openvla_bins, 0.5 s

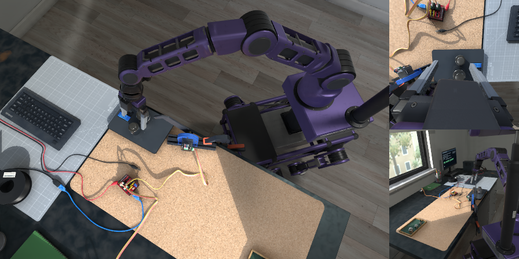R -218 -36 929, -16 54 83, -81 -54 20, 80. Camera 1020, 0 -36 -93

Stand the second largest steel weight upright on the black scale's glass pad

130 128 125 128 128 128 253
